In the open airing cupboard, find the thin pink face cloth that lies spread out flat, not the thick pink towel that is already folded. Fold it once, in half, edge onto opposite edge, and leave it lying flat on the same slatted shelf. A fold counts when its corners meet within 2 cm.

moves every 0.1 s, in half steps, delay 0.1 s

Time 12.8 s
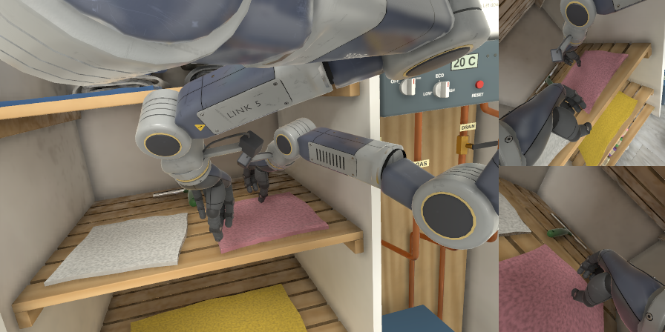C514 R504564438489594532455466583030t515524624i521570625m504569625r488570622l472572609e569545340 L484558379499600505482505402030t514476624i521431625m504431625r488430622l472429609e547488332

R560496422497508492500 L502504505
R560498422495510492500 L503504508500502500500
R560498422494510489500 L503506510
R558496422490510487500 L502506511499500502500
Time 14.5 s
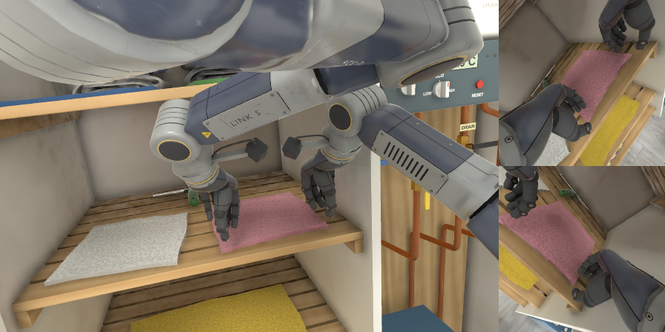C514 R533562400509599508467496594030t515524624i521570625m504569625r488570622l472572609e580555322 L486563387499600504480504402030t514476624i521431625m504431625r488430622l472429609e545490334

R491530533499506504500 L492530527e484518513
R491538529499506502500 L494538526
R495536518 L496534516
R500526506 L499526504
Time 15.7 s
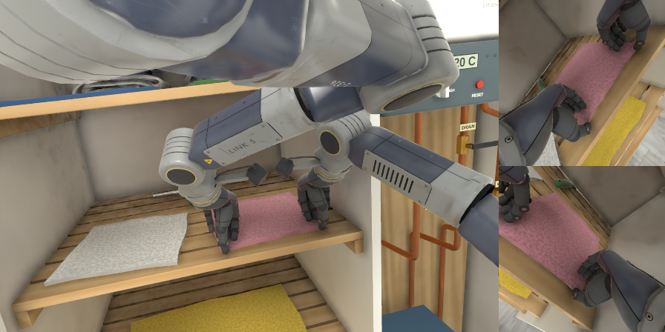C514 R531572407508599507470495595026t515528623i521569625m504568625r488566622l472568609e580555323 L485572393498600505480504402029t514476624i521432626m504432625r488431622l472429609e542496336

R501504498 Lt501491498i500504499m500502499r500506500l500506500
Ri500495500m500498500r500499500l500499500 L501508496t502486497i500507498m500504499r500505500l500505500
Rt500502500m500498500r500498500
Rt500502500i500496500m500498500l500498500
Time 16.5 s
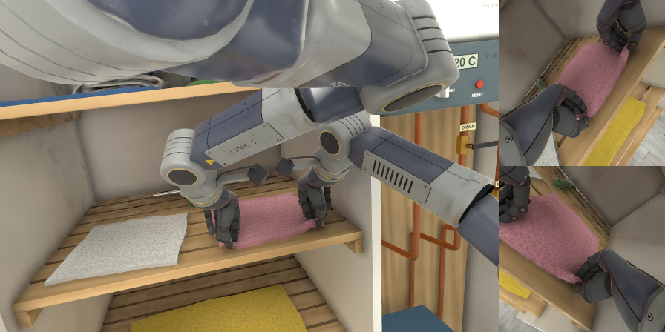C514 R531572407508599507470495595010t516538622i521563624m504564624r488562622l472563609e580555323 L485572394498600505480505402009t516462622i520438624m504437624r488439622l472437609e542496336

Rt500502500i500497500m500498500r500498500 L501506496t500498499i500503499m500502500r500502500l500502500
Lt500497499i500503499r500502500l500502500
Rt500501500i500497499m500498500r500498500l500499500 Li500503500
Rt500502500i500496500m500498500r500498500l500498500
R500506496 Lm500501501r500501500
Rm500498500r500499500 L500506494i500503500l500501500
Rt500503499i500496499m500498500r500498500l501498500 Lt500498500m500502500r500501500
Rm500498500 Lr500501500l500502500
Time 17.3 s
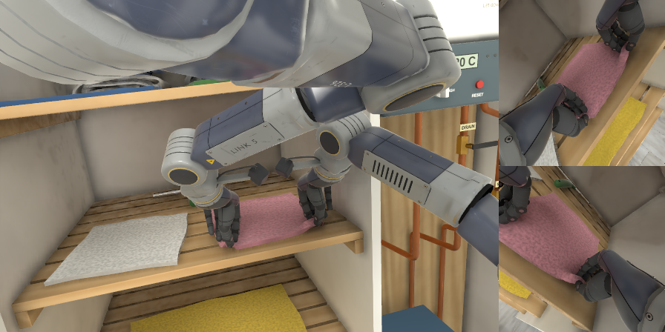C514 R531572407507599507471495595003t516541622i521559625m504559624r488557622l472559609e580555323 L485572394498600505480505402003t516459622i520442625m504440624r488443622l472441609e542496336

Ri500496499m500498500r500498500l500498500 Lt500497500i500503499m500502500r500502500
R500500494 L501502492
R502490490t500503499i500496499 L501492487t500497499i500504499m500502500l500501500
R504478484t500504499r500499500l500499500 L502478484t500497499r500501500l500502500e504480500
R505464476i500496499 L505464476m500502500r500501500
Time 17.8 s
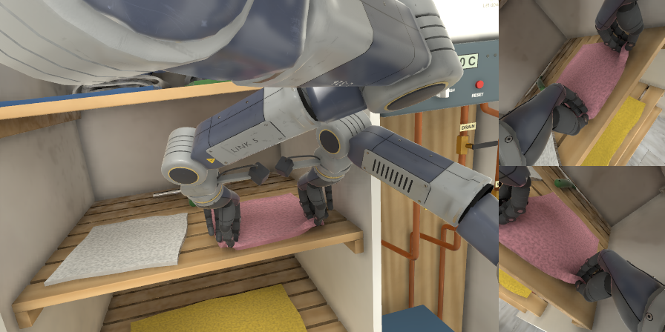C514 R532571406508599507470496595002t516541622i521559625m504558625r488555622l472557609e580555323 L486571393498600504480504402000t516458622i520443624m504442624r488445622l472442609e543494335

R507454466500498500500m500499500 L507454464500498500500t500497499i500503499
R510450457i500495499 L509450454i500503499r500501500
R510456457500498500500r500499500 L508456452498498499500r500501500
R508468462t500505499l500499500 L507468460t500497499i500503499l501501500e515476484
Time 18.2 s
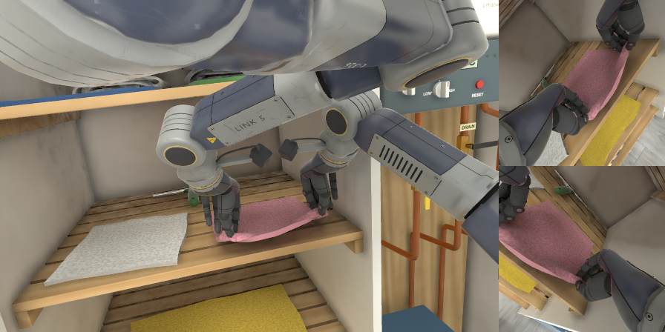C514 R533562400508599507470496595002t516541622i521559625m504558625r488555622l472557609e580555322 L487562386498600505481504402000t516457622i520444624m504443624r488445622l472444609e547490332

R505480476498498499500m500498499 L504480474500498500500m500501500r500501500e511480489
R502492490i500495498r500499500
Rl500499500 Li500502500
Rt500505498i499494498
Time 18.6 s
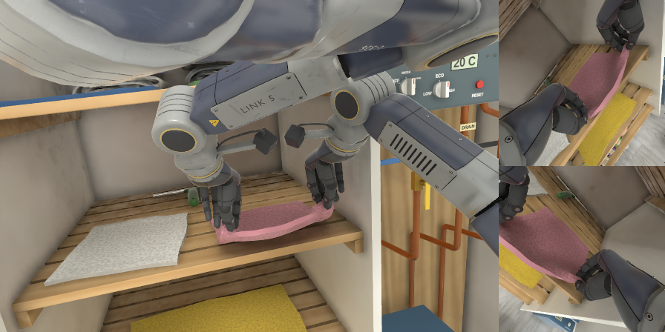C514 R534557394508599506468496595001t516542622i521558625m504557624r488554622l472556609e580556322 L488557380498600504482504402000t516456621i521445624m504444625r488447622l473445609e550486329

Lm500501499
Lt500497499i500503499r500501500l500501500
hold
Lm500501500
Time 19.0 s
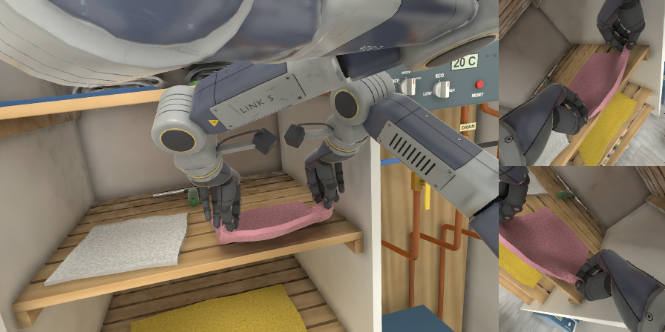C514 R534557394508600506468496595001t515542622i521558625m504556624r488553622l472555609e580556322 L488557380498600504482504402000t516456621i521446624m504444624r488447622l473446609e550486329

hold
R500500500502500501500
R497498507506500500500 L497498507506498496500
R495496518513502501500 L492496521512496492500
R491498533521504502500 L488498536517494489500
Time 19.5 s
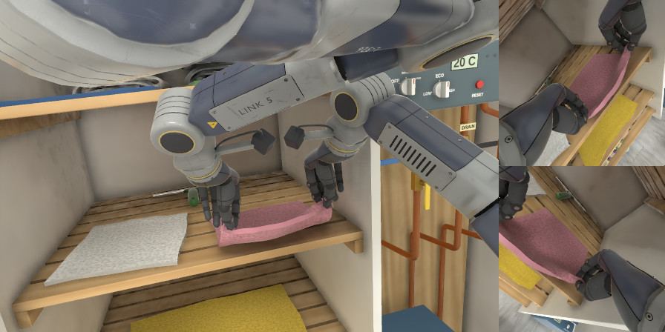C514 R534557397507599511469492595001t515542622i521558625m504556624r488553622l472555609e580556321 L487557383501600509484509402000t516456621i521446624m504444624r488448622l473446609e548487331

R486502548525504501500 L483504549523492485500e469512535
R483510560528506500500 L480510563527492485500e461516541
R483518566528506500500 L477518570527492487500
R482526568525506501500 L478526573522494487500
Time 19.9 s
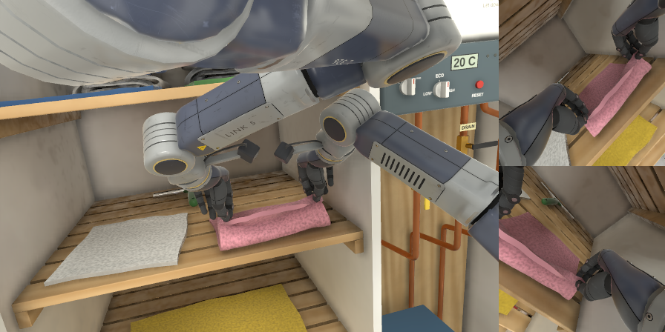C514 R531559411508595530473473592000t515542622i521558625m504556624r488553622l472555609e581556321 L484559398510596527492528404000t515456621i521446624m504444625r488448622l473446609e540491339

R482528568521504502500 L480528574519494490500e455532532
R483526560515502501500i500494498 L482524564513496494500e462522526
R488520547508502501500 L488520549507498498500e469514520
R493512534 L491514535504500500500
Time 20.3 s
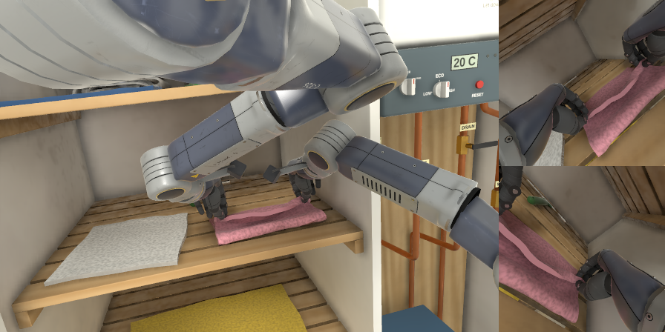C514 R527565425509591540475463590000t515542622i521558625m504556624r488553622l472555609e579554325 L480565413515592536496537407000t515456621i521446624m504444625r488448622l473446609e532496345

R496508522 L493506523
R498504510502500501500 L498502510
hold
L501498498
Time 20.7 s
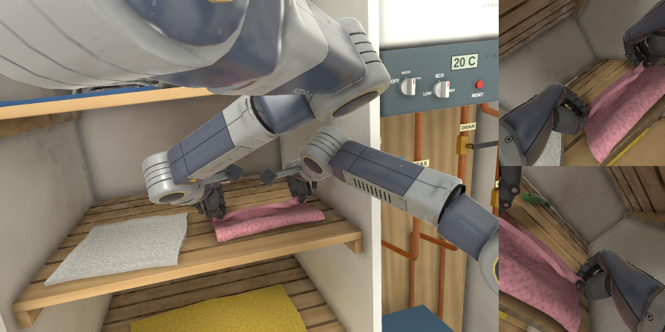C514 R527567428509591541476462589000t515542622i521558625m504556624r488553622l472555609e578554327 L479567416515592537496538408000t515456621i521446624m504444625r488448622l473446609e530497346

hold
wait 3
L503498499
hold
hold
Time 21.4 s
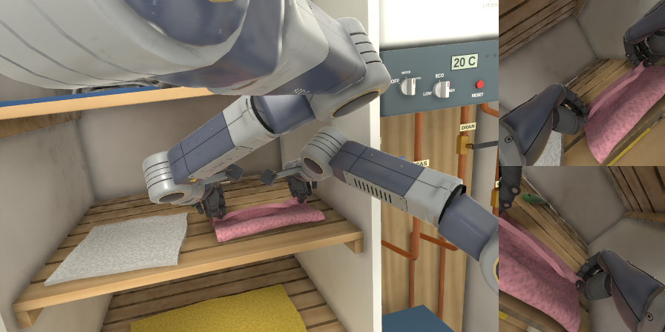C514 R527566428508591541476462589000t515542622i521558625m504556624r488553622l472555609e578554327 L479566416515592537496538408000t515456621i521446624m504444625r488448622l473446609e530497346

hold
Rt501504499i500495498m500499500r500501500l500501500 Lt501498500i500502500r500499500l500499500
Rt500498500i500499499m500502500r500504500l500504500 Lt500504501i500498500m500498500r500495500l499495500
Rt500492502i500502500m500505501r500508500l500507500 Lt500510503i500494501m500495501r500491500l499492500
Rt500490502i500504500m500505501r500508500l500507500 Lt500512503i500492501m500494501r500491500l500491500
Rt500491502l501506500 Li500494501
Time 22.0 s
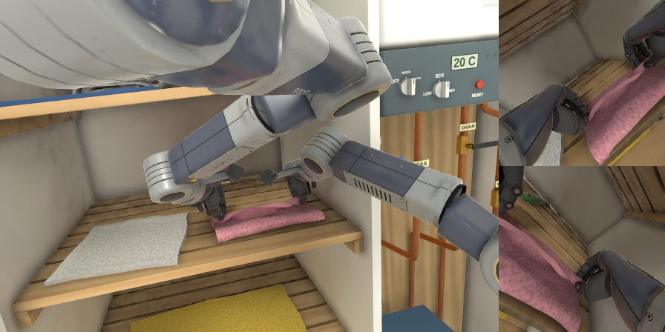C514 R527566428508591541476462589010t515536624i521560625m504561625r488560622l472561609e578554327 L479566416515592537496538408010t515465624i521440625m504440625r488440622l472438609e530497346

Rt500495501
Rt500498500m500501500r500501500l500502500
hold
R500492500t500497500i500503500m500503500r500503500l500503500 L501494498t500503500i500497500m500497500r500497500l500497500
R500484500 L500484500
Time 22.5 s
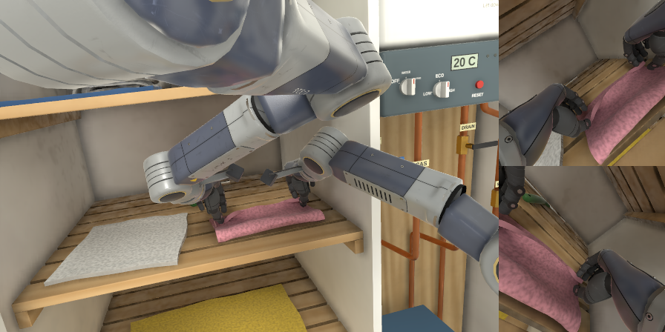C514 R527566428508591541475462589017t515531624i521563625m504562625r488563622l472565609e578554327 L479566416515592537496538408016t515469625i521438626m504438625r488437622l472435609e530497346

R499472502t500495500i500505500m500505500r500505500l500505500 L499470502t500505500i500495500m500495500r500495500l500495500
R499460502 L499460502
R501454492498500499500t500495500i500505500m500505500r500505500l500505500 L501454492t500505500i500495500m500495500r500495500l500495500e509470499
R506454474496498500500 L506454474497500503500e515462495
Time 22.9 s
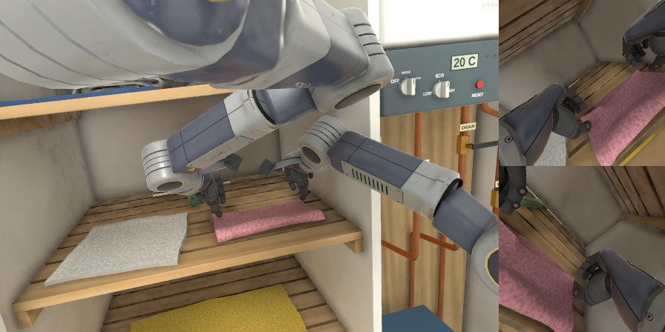C514 R526561429508591541475462589026t515526624i521567625m504567625r488568622l472570609e576553329 L479561417515592537496538408025t515473625i521433626m504433625r488432622l472431609e531494346

R511462450492498499500t500495500i500505500m500505500r500505500l500505500 L512462453492502505500t500505500i500495500m500495500r500495500l500495500
R515476427487498499500 L517476429487504506500
R519484413483496500500t500495500i500505500m500505500r500505500l500505500 L519486417484504507500t500506500i500495500m500495500r500495500l500495500e537486471
R520492409481496499500 L521492414484504509500e536486469
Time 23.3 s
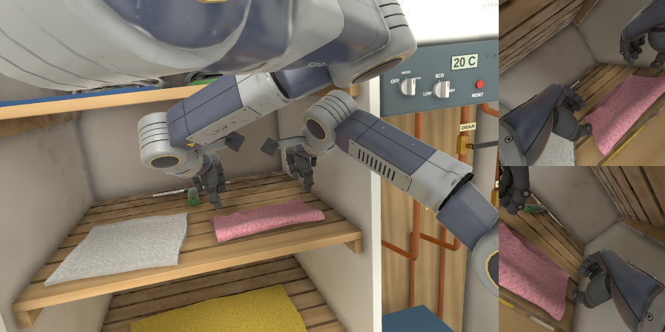C514 R528553419508593535474468591036t515521624i521573625m504572625r488573622l472575609e577554327 L481553407512594532493533406036t515478625i521427626m504428625r488427622l472425609e537488342

R519496411481496499500t500495500i500504500m500505500r500505500l500505500 L520496415482504508500t500505500i500495500m500495500r500495500l500495500e536488467
R519498411481496499500l500503500 L520498415481506510500i500497500r500497500e535490464
R518498410479496498500 L520498415481506510500e533488464
R518500410479496498500 L520500415481506510500e535490460
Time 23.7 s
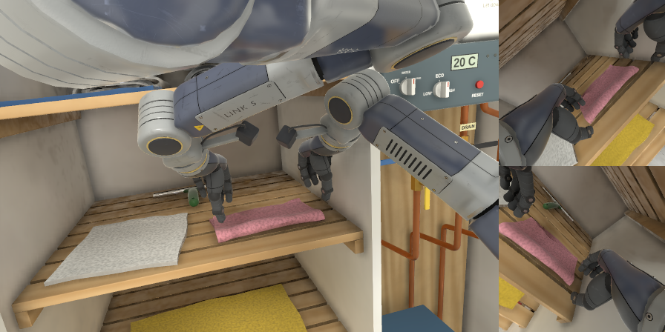C514 R533552399507597522471480594046t515516624i521577625m504578625r488578622l472581609e581556320 L485552388506598519489519403047t515484625i521422626m504422626r488422622l472420609e546485334

R516500418482496497500 L517500423483506511500e530492462
R513498432484498498500 L514500437486506509500
R509502454487498499500 L510500459490504505500
L503500482
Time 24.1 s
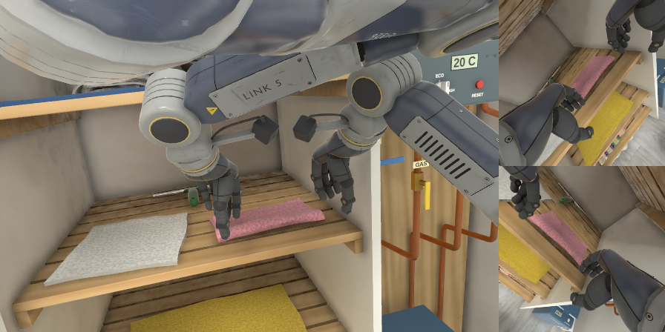C514 R536552381508599509468494595048t515516624i521578625m504579625r488579622l472581609e583557316 L489552371499600506483506402048t515484625i521422626m504422626r488421622l472419609e553483325

R500500496
hold
hold
L501498498
